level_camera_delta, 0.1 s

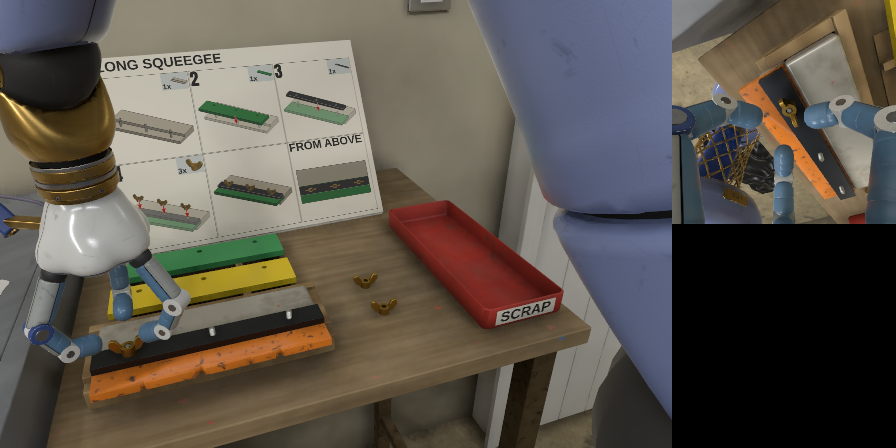R -207 304 364, 0 100 0, 66 0 75, 38, tips 0 -27 132, 23 13 133, -23 13 132. Base. Camera 381, -1 46 89, 100 2 0

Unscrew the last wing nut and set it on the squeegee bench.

R500501500500500501501t500500500i500500500m500501500 B500500500
